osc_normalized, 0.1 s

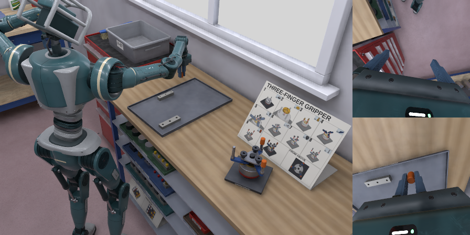R 619 -346 92, 1 0 -100, 84 -54 1, 18. L 331 248 297, 0 0 -100, -42 91 0, 110. Base. Camera -967 -864 1023, 76 26 -60, 32 -95 -1

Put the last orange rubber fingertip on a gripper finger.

[-0.063, -0.045, 0.096, 0.000, 0.000, 0.000, 0.74, 0.000, 0.000, 0.000, 0.000, 0.000, 0.000, -1.00, 0.000, 0.000, 0.000]
